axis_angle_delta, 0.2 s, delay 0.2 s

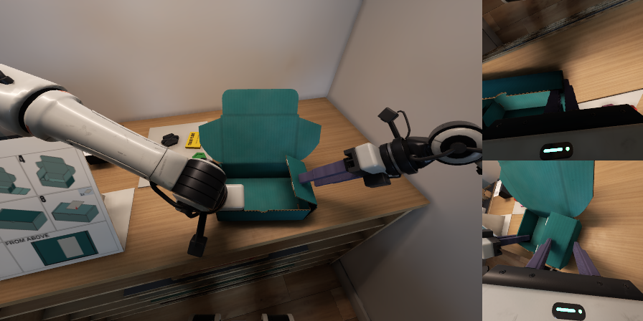R 430 -183 99, 26 60 -76, 23 -80 -55, 56. L 384 61 33, 34 1 -94, -3 100 0, 9. Base. Head 0 49. Camera 148 0 495, 66 0 -75, 0 -100 0

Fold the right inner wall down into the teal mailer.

right position: -1.7 2.4 -1.9; rotation: -0.92 0.04 -0.38 6.4; gripper: 5.6
left position: 0.1 0.0 -0.1; rotation: -0.19 -0.21 0.96 0.5; gripper: 0.0
base: 0.0 0.0 0.0
